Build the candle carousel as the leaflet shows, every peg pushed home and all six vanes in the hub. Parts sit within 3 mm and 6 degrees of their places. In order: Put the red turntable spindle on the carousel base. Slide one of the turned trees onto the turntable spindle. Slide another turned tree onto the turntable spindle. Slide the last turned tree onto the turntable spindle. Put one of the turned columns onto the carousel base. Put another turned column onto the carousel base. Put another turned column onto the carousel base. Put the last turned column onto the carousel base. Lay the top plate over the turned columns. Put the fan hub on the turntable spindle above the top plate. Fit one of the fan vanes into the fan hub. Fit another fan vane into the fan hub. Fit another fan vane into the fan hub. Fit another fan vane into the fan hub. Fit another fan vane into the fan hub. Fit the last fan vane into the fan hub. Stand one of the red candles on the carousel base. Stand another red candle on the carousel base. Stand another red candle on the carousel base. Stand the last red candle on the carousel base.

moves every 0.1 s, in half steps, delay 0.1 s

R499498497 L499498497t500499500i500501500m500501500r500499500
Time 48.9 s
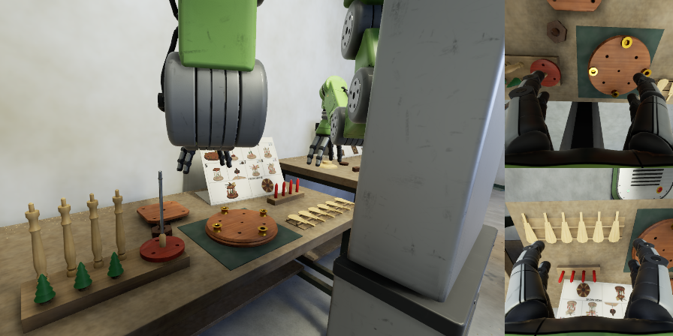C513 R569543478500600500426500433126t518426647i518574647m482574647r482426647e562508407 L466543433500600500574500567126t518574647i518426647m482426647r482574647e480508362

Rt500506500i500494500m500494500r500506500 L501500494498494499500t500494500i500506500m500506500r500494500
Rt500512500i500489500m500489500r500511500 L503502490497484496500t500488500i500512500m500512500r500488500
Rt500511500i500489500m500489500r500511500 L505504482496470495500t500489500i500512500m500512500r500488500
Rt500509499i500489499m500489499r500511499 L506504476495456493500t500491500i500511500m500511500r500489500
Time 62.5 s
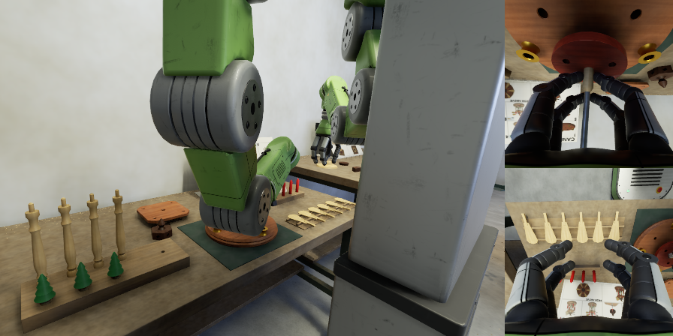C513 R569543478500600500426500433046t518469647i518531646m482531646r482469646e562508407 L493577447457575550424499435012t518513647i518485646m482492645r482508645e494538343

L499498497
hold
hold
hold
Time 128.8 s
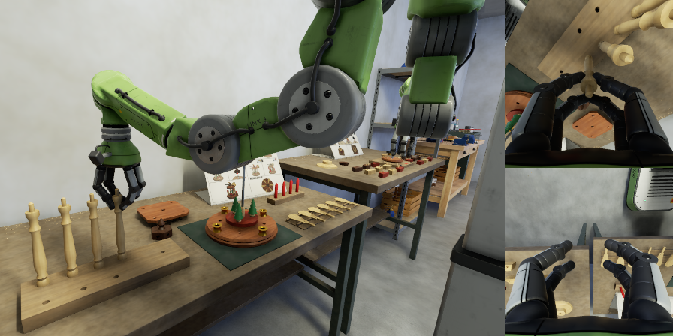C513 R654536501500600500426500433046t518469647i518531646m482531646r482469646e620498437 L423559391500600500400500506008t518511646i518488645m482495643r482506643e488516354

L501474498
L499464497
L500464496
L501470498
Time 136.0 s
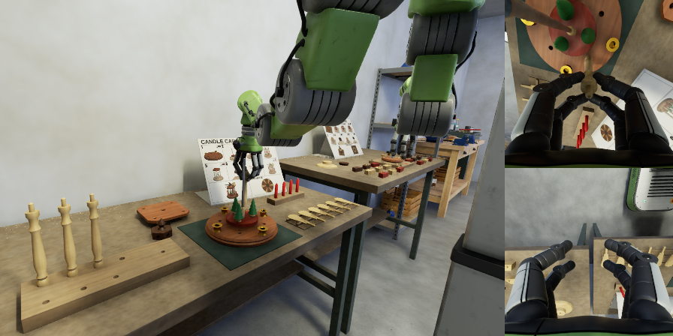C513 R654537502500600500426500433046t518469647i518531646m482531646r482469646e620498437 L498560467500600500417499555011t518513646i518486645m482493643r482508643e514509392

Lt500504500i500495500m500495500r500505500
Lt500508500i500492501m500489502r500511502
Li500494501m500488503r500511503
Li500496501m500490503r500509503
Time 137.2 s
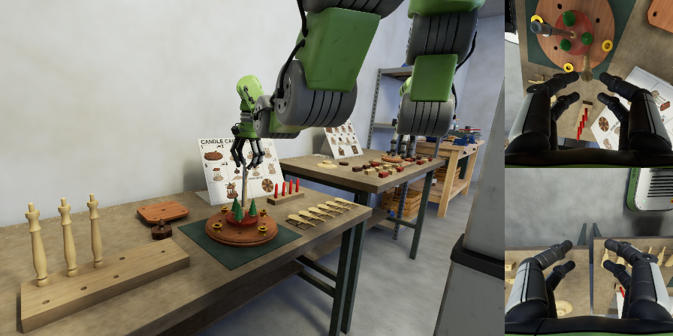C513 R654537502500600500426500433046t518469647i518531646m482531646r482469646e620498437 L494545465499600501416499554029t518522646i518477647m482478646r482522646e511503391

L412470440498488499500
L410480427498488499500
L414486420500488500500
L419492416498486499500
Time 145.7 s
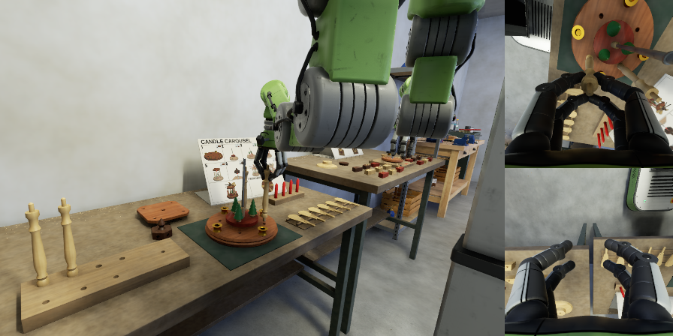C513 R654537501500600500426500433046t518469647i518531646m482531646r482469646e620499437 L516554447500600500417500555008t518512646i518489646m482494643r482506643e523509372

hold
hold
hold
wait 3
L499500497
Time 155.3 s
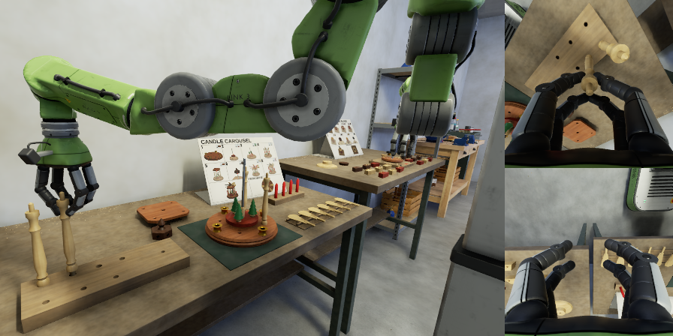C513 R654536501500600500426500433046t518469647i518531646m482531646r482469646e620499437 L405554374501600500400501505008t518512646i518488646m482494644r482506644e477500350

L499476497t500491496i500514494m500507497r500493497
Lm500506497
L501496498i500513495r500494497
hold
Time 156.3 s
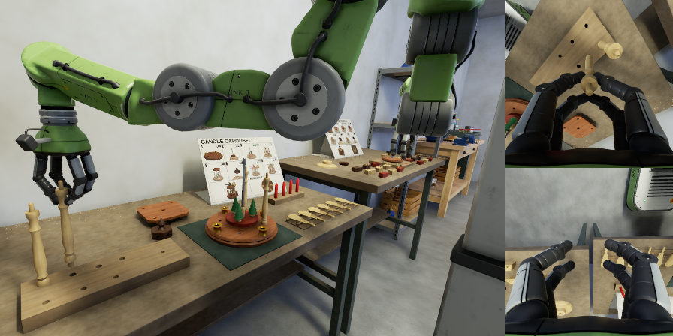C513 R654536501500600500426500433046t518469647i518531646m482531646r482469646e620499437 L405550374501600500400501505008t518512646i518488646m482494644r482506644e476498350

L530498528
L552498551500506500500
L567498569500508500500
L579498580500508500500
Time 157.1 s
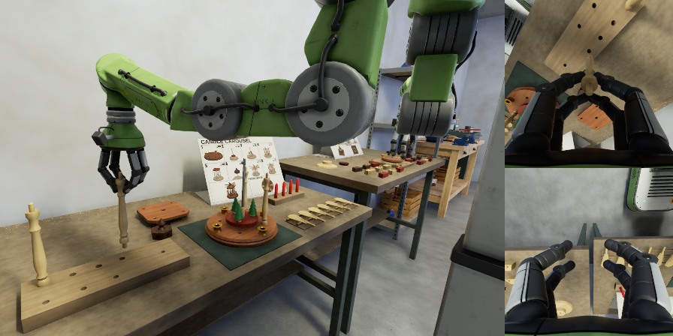C513 R654537502500600500426500433046t518469647i518531646m482531646r482469646e620499437 L429549399500600500401500514008t518512646i518488646m482494644r482506644e492503358

L581498584501508498500
L581496584501508498500
L581498584501510498500
L580498586503510499500
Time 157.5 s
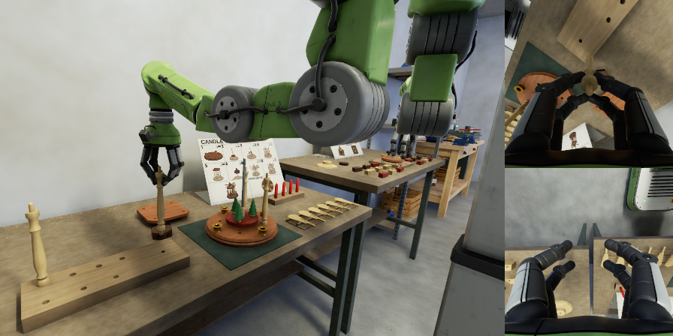C513 R654537502500600500426500433046t518469647i518531646m482531646r482469646e620499437 L443549415500600499402500519008t518512646i518488646m482494644r482506644e497504362

L581498584503510499500
L581498584501508498500
L580496583501508498500
L575496578501508498500
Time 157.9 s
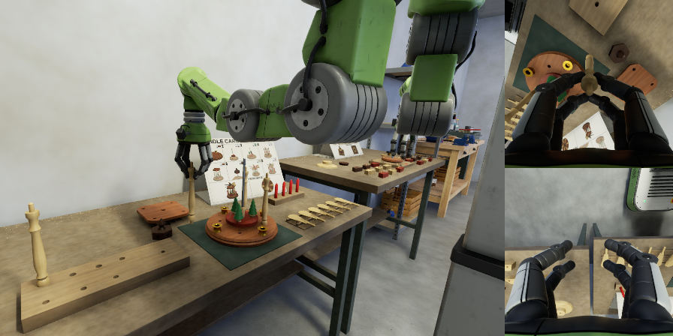C513 R654537502500600500426500433046t518469647i518531646m482531646r482469646e620499437 L462549435501600499404501526008t518512646i518488646m482494644r482506644e503504373

L569498570502508501500
L556506556502506501500
L542514539503504499500
L523520520
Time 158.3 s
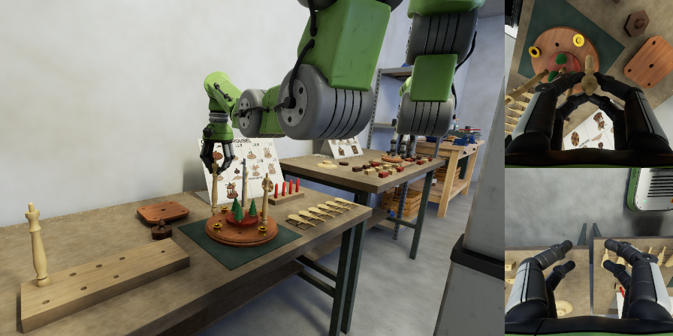C513 R654537502500600500426500433046t518469647i518531646m482531646r482469646e620499437 L476550448500600499405500531008t518512646i518488646m482494644r482506644e506503380

L508522507
L501514498
hold
L500500496
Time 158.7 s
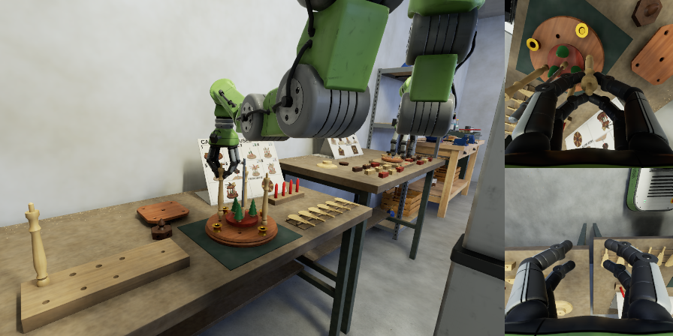C513 R654537502500600500426500433046t518469647i518531646m482531646r482469646e620499437 L478554450501600500405501532008t518512646i518488646m482494644r482506644e507505380

hold
hold
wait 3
L499500497
L497500498
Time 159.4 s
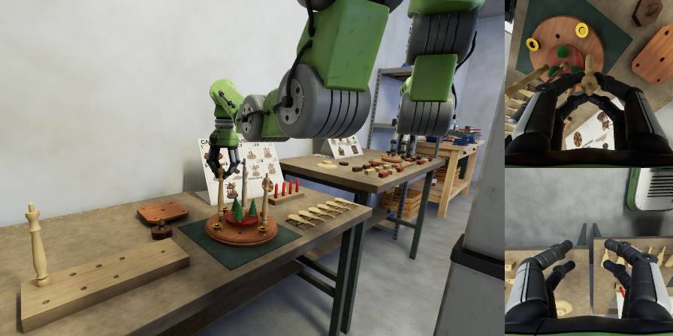C513 R654537502500600500426500433046t518469647i518531646m482531646r482469646e620499437 L478554450501600500405501532008t518512646i518488646m482494644r482506644e507505380

L497502498
L499506497
L500510496
L500510496
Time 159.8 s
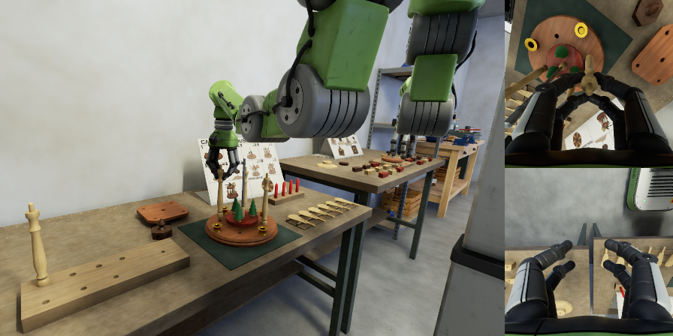C513 R654537502500600500426500433046t518469647i518531646m482531646r482469646e620499437 L477555451501600500405501532008t518512646i518488646m482494644r482506644e507506380

L499510497
L499510497
L501510498
L502508497
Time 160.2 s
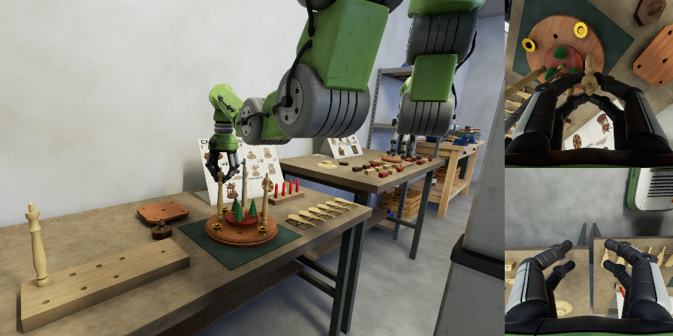C513 R654537502500600500426500433046t518469647i518531646m482531646r482469646e620499437 L477558451501600500405501532008t518512646i518488646m482494644r482506644e507507380

L502508497
L500510496
L499510497
L499510497
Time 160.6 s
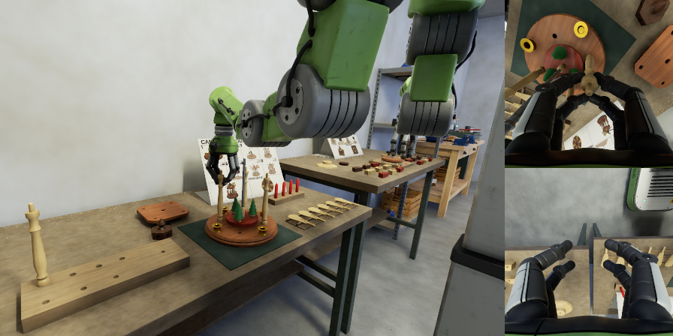C513 R654537502500600500426500433046t518469647i518531646m482531646r482469646e620499437 L478559450501600500405501532008t518512646i518488646m482494644r482506644e507508380

L500514496i500514494m500507497r500493497
L500516496
L500516496
L499500497t500491496i500515494m500509496r500491496
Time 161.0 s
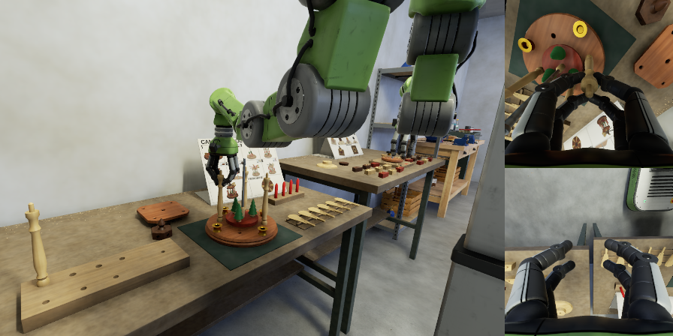C513 R654537501500600500426500433046t518469647i518531646m482531646r482469646e620499437 L477560451500600500405500532008t518512646i518488646m482494644r482506644e507508380

Lt500490496i500516494
hold
hold
hold
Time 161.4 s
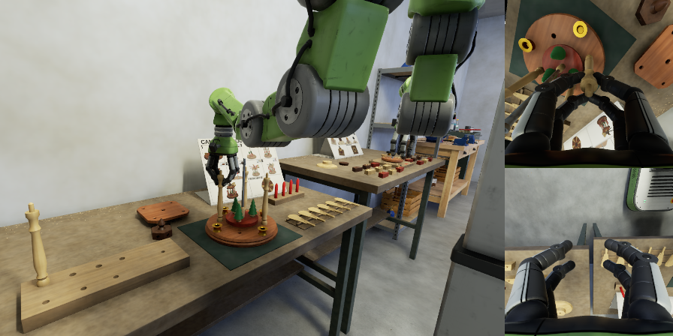C513 R654537502500600500426500433046t518469647i518531646m482531646r482469646e620499437 L477560451501600500405501532008t518512646i518488646m482494644r482506644e507508380

hold
L500500496t500493497i500512495m500506497r500494497
L500500496500502500500t500498499i500503499m500502499r500498499
Lt500501500i500499500m500499500r500501500
Lt500501500i500498500m500499500r500501500
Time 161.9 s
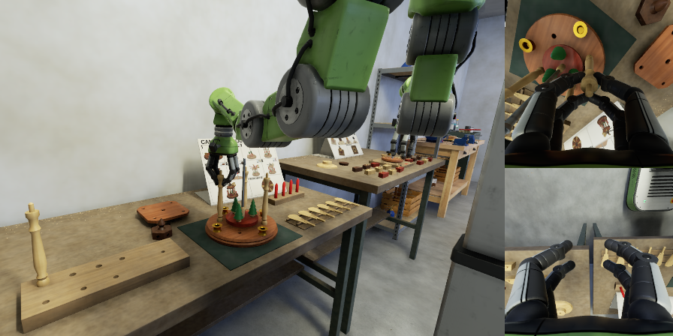C513 R654537502500600500426500433046t518469647i518531646m482531646r482469646e620499437 L477560451501600500405501532009t518513646i518488646m482493644r482506644e507508380

Lt500502500i500498500m500498500r500502500
Lt500502500i500498500m500498500r500502500
Lt500507500i500494500m500492501r500509501
Lt500509500i500492500m500488501r500512501
Lt500506500m500488502r500512502
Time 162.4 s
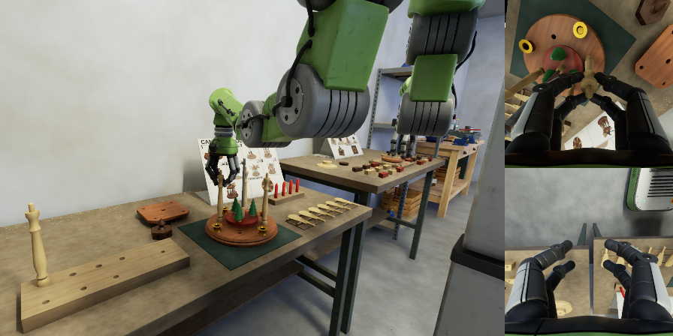C513 R654537502500600500426500433046t518469647i518531646m482531646r482469646e620499437 L477560450501600500405501532019t518518646i518483646m482488645r482512645e507508380

hold
L501496498m500495501r500505501
L501482498
L499462497
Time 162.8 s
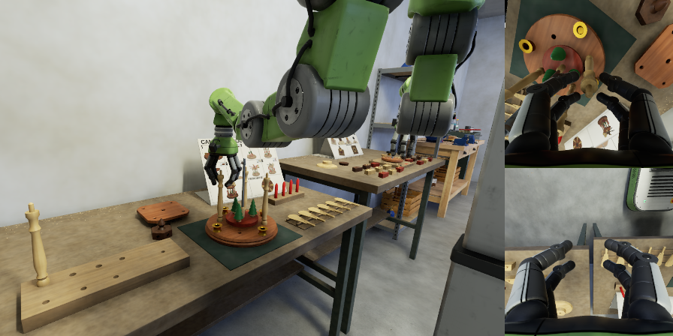C513 R654537502500600500426500433046t518469647i518531646m482531646r482469646e620499437 L478560450501600500405501532029t518522646i518478646m482478646r482522646e507508380

L498444495t500501500
L495434488
L481440469500498500500
L462454445500494500500
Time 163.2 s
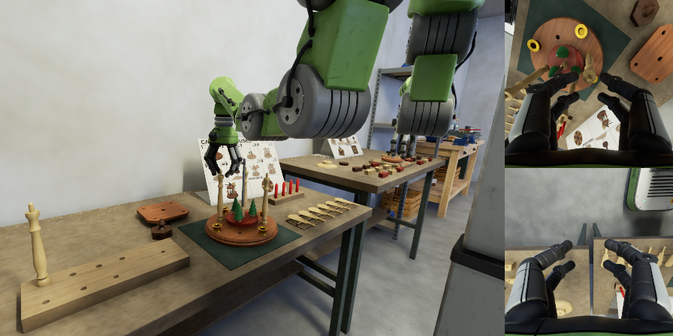C513 R654537502500600500426500433046t518469647i518531646m482531646r482469646e620499437 L477548449500600500405500532030t518523646i518477646m482477646r482523646e506503379

L443474425498490499500
L429486417498486499500
L422492413498484499500
L420494414500482500500
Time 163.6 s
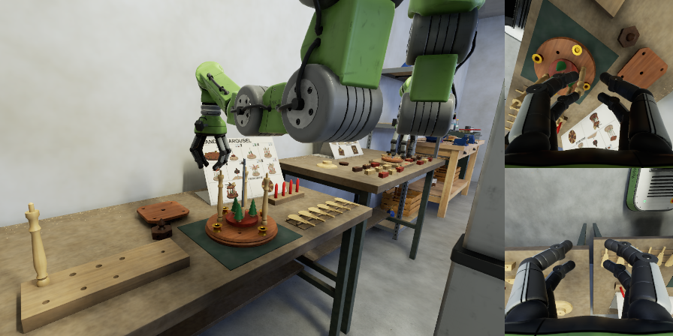C513 R654536501500600500426500433046t518469647i518531646m482531646r482469646e620499437 L467544437501600500404500526030t518523646i518477646m482477646r482523646e504502372

L420494414500482500500
L421496415500484500500
L421496415497486501500
L421496415497486501500
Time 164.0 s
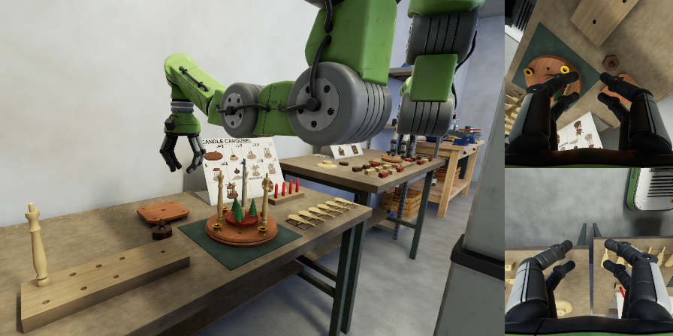C513 R654537502500600500426500433046t518469647i518531646m482531646r482469646e620499437 L448542418501600501401501513030t518523646i518477646m482477646r482523646e497502363

L421494415499486502500
L421494415499486502500
L421496415499484502500
L423496416500484500500
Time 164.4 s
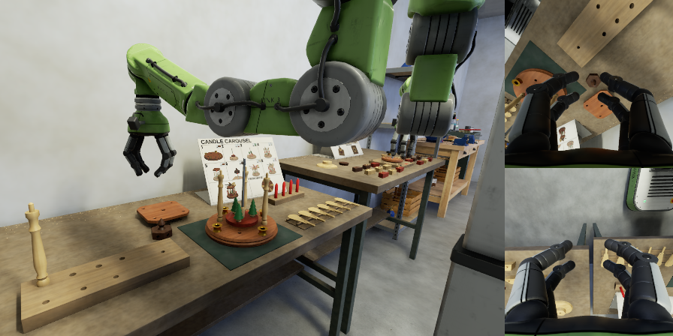C513 R654537502500600500426500433046t518469647i518531646m482531646r482469646e620499437 L432541402501600501400501503030t518523646i518477646m482477646r482523646e491500357

L422498418500486500500
L419498419499486502500
L418500418499486502500e451486482
L418500420499486502500e448482478
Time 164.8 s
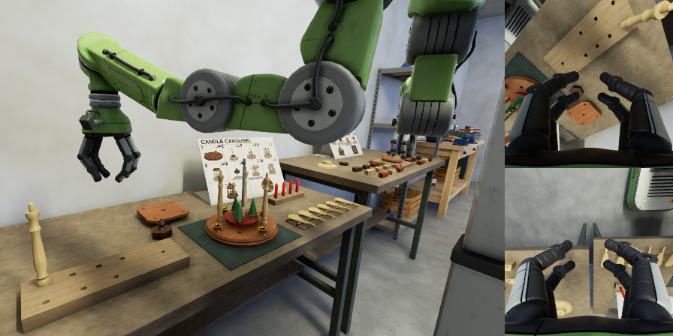C513 R654536502500600500426500433046t518469647i518531646m482531646r482469646e620499437 L415541385501600501400501493030t518523646i518477646m482477646r482523646e481498353

L421502424499486502500e448480478
L427506430499486502500
L438512443501488503500
L452524455501492503500
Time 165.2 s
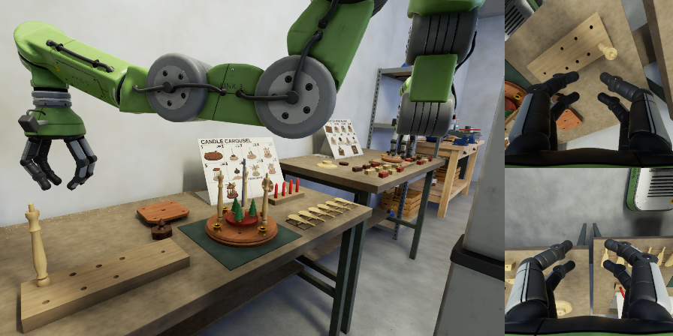C513 R654536501500600500426500433046t518469647i518531646m482531646r482469646e620499437 L399542371501600500401501483030t518523646i518477646m482477646r482523646e470494349

L472538473
L487550486499498502500
L497556496
L501554498
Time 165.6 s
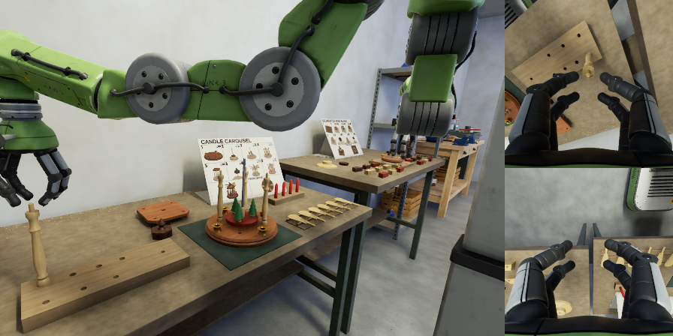C513 R654536501500600500426500433046t518469647i518531646m482531646r482469646e620499437 L394551366501600500402501480030t518523646i518477646m482477646r482523646e467498347

L502544501501500503500
L502530501
L503516499
hold
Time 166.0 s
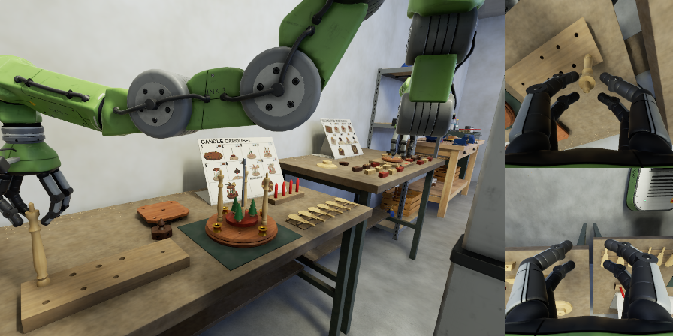C513 R654536501500600500426500433046t518469647i518531646m482531646r482469646e620499437 L394559366500600500402500480030t518523646i518477646m482477646r482523646e468502347

hold
hold
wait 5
L503498499t500496500i500505500m500505500r500495500
L503496499t500490500i500510500m500510500r500490500
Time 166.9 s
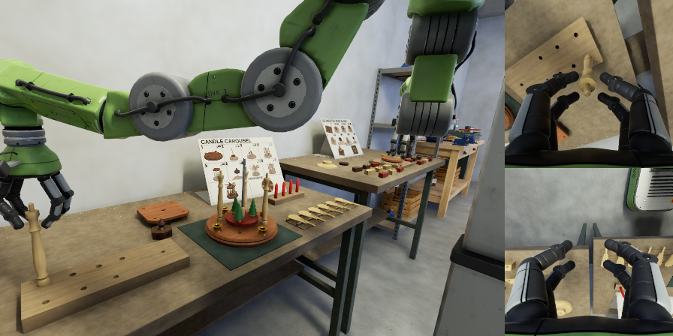C513 R654536501500600500426500433046t518469647i518531646m482531646r482469646e620499437 L394559366500600501402500480030t518523646i518477646m482477646r482523646e469502347

Lt500489500i500511500m500511500r500489500
Lt500499500i500503499m500503499r500497499
Lt500495498i500509497m500509497r500491497
Lt500490495i500516493m500515493r500485493
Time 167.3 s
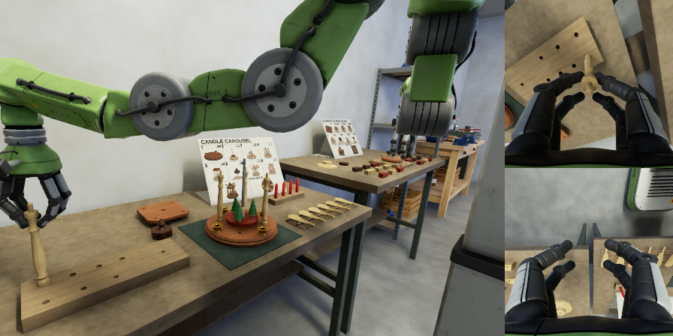C513 R654536501500600500426500433046t518469647i518531646m482531646r482469646e620499437 L394559366500600500402500480012t518514646i518486646m482487646r482514646e469502347

Lt500486495i500519492m500519492r500481492
Lm500513494r500487494
hold
hold
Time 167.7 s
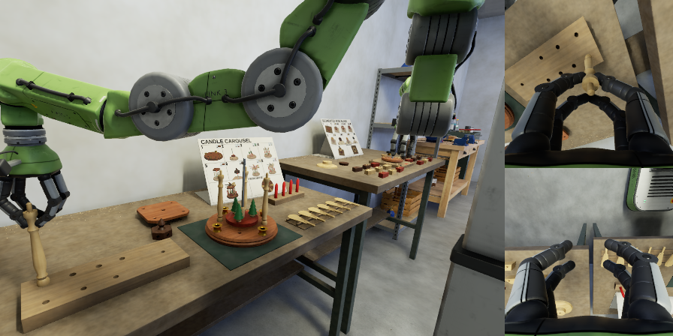C513 R654536501500600500426500433046t518469647i518531646m482531646r482469646e620499437 L394559366500600501402500480008t518513646i518489645m482494643r482506643e469502347

hold
L502496497
L502486497
L501474498
L501466498
L503462499
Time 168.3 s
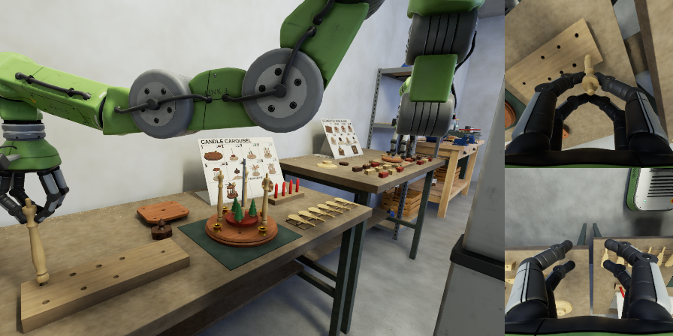C513 R654536501500600500426500433046t518469647i518531646m482531646r482469646e620499437 L394556366500600501402500480008t518513646i518489645m482494643r482506643e469501347

L501468498
L500476500
L501488498
L501494498
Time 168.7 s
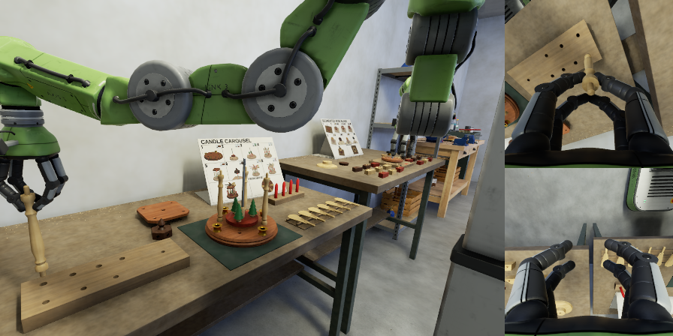C513 R654536501500600500426500433046t518469647i518531646m482531646r482469646e620499437 L394550366500600501402500480008t518513646i518489645m482494643r482506643e468498347

hold
hold
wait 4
L517498507500502500500
L533498518500506500500
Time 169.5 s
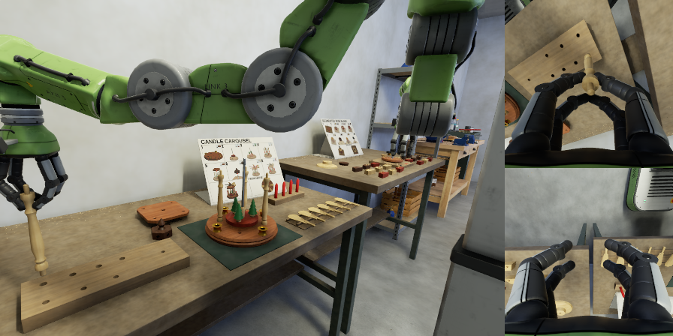C513 R654536501500600500426500433046t518469647i518531646m482531646r482469646e620499437 L394550366500600501402500480008t518513646i518489645m482494643r482506643e468498347

L558498535500508500500
L575498546500510500500
L590498557500514500500
L593498559500514500500
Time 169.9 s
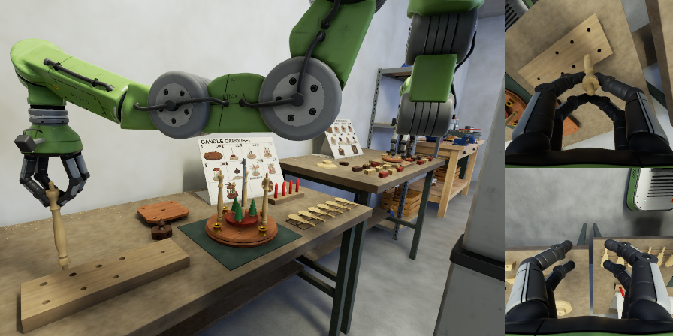C513 R654536501500600500426500433046t518469647i518531646m482531646r482469646e620499437 L404550372499600501401500485008t518513646i518489645m482494643r482506643e477502349

L595498560500514500500
L595500560501514498500
L595500560499514497500
L595500560499514497500
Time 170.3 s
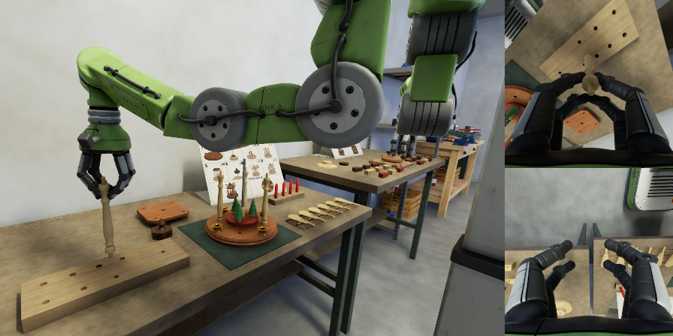C513 R654537502500600500426500433046t518469647i518531646m482531646r482469646e620499437 L423549385498600501400498495008t518513646i518489645m482494643r482506643e491506351

L594498561501514498500
L595498560501516498500
L595498560500516500500
L595500560500514500500
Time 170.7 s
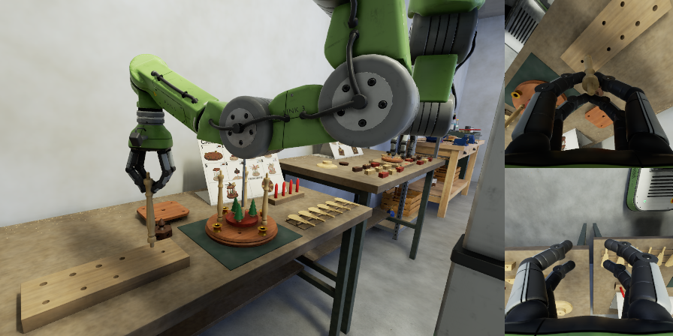C513 R654537502500600500426500433046t518469647i518531646m482531646r482469646e620499437 L445549398498600500400498507008t518513646i518489645m482494643r482506643e505509352

L593500559501514498500
L593498559501514498500
L593498559501514498500e528498511
L595500560501514498500e525498512
